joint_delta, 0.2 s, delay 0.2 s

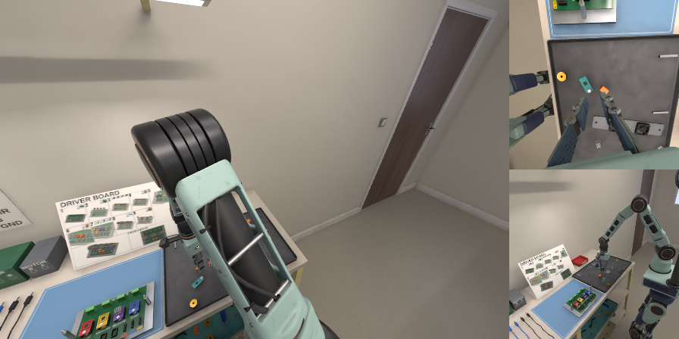R joints -27 30 -13 118 12 33 84, 438 122 97, 1 0 -100, 98 22 1, 29. Torso joints 440. Base. Camera 1 96 741, 78 -38 -51, -44 -90 0

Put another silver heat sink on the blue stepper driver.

R641491509524491485324500 B500500500
